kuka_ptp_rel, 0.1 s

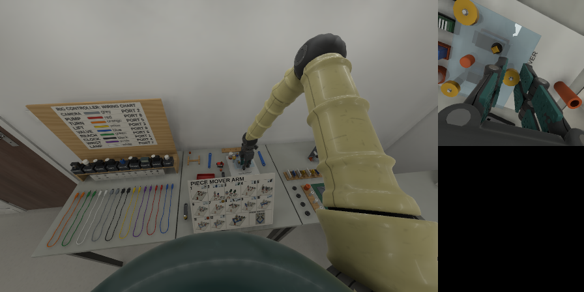R joints 116 11 8 100 -38 -20 108, 725 -237 69, 0 0 -100, -98 -20 0, 22. Torso joints 785. Base. Head -5 45. Camera 131 -8 856, 70 -6 -71, -9 -100 0

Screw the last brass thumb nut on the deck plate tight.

PTP_REL {A1 -0.01, A2 0.00, A3 0.02, A4 -0.01, A5 -0.08, A6 -0.04, A7 -0.14}
GRIP(36.2)
